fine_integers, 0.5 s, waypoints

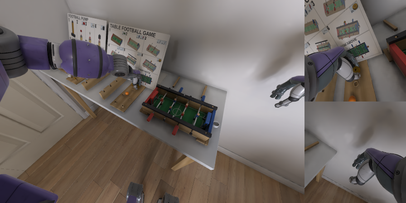R 541 -394 931, 0 0 -100, 96 -27 0, 34, tips 15 22 124, 23 72 126, 6 72 126, -10 40 66. L 604 221 809, 0 0 -100, -100 1 0, 19, tips 15 -30 124, 24 -63 125, 6 -64 125, -10 -40 64. Base. Head 14 52. Camera 179 19 1236, 60 15 -78, 25 -97 0
54117,-39372,93059,-25022,-18956,29,3448,1468,2213,12420,2324,7166,12576,640,7155,12551,-1005,4004,6610,60376,22092,80901,22056,-22331,-22,1871,1549,-2982,12390,2365,-6295,12529,578,-6409,12513,-993,-4023,6351,0,0,0,2483,9007

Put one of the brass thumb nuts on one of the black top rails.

54097,-39335,93135,-25070,-18975,-95,3433,1480,2296,12419,2306,7134,12497,638,7153,12477,-1008,4011,6559,60378,22048,82580,21957,-22414,-16,427,1618,-3978,12160,2300,-5744,12376,567,-5863,12335,-992,-4027,5876,-5,19,-1,2401,8939
